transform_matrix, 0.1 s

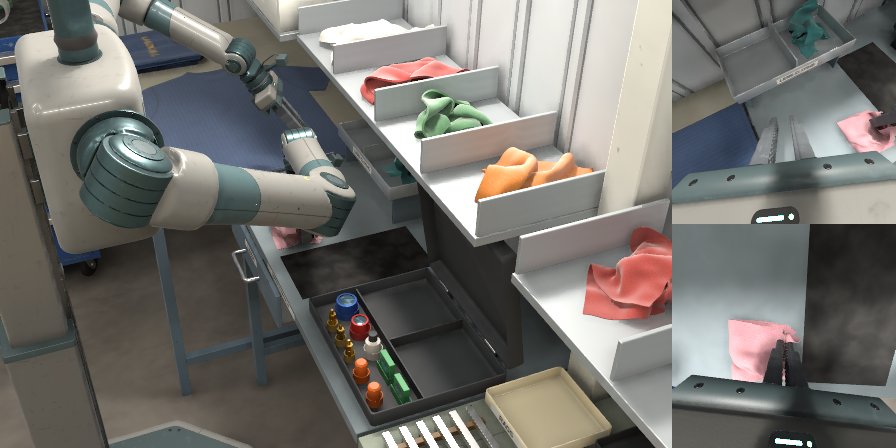R 483 252 17, 4 6 -100, -13 -99 -7, 5. L 568 493 150, 54 -20 -82, -34 -94 0, 22. Base. Camera 7 -1286 1191, 28 77 -58, 94 -35 -2
right matrix: 0.990 -0.135 0.038 0.483 -0.137 -0.989 0.062 0.252 0.029 -0.066 -0.997 0.017; gripper: 0.005
left matrix: 0.770 -0.342 0.539 0.568 -0.278 -0.940 -0.198 0.493 0.574 0.002 -0.819 0.150; gripper: 0.022
base: 0.000 0.000 0.000

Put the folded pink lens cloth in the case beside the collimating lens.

right matrix: 0.989 -0.138 0.045 0.485 -0.141 -0.988 0.061 0.253 0.036 -0.066 -0.997 0.022; gripper: 0.004
left matrix: 0.770 -0.342 0.539 0.568 -0.278 -0.940 -0.198 0.493 0.574 0.003 -0.819 0.149
